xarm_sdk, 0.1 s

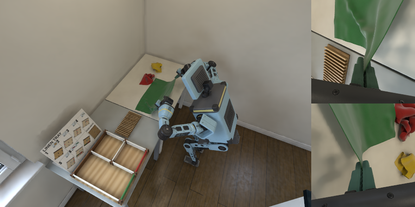R 528 -321 917, 54 2 -84, 84 3 54, 2. L 528 200 913, 54 2 -84, -84 -3 -54, 2. Base. Camera 126 1110 2191, 26 -59 -77, -89 -45 4
right.set_servo_cartesian([528.5, -320.5, 916.8, 147.5, 0.1, 92.0])
right.set_gripper_position(15)
left.set_servo_cartesian([528.4, 199.6, 913.2, -147.5, 0.1, -88.1])
left.set_gripper_position(15)
base.move(0.0, 0.0, 0.0)

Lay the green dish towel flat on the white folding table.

right.set_servo_cartesian([506.8, -322.0, 894.1, 150.0, -0.2, 92.0])
right.set_gripper_position(0)
left.set_servo_cartesian([506.8, 199.2, 891.4, -150.0, -0.2, -88.1])
left.set_gripper_position(0)
base.move(0.2, 0.0, 0.0)
